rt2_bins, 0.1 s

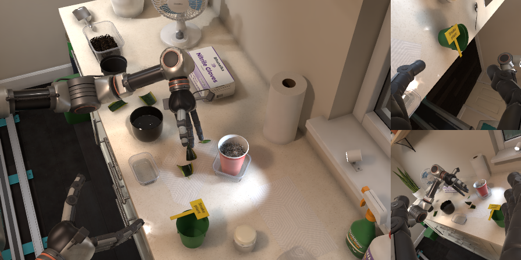R 372 -320 432, 79 60 -7, 52 -74 -42, 126, tips 0 -75 145, 23 74 147, 0 74 147, -23 74 147. L 659 -40 205, -15 -79 -59, -39 -50 77, 83, tips 0 52 145, 23 -103 129, 0 -49 147, -23 -103 129. Camera 314 -929 1324, 25 61 -75, 93 -37 1

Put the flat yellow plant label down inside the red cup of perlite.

0 128 128 128 128 128 128 0 128 128 128 128 128 128 128 128 128 128 128 128 129 114 119 129 141 128 86 128 128 128 128 128 128 128 128 128 128 128 128
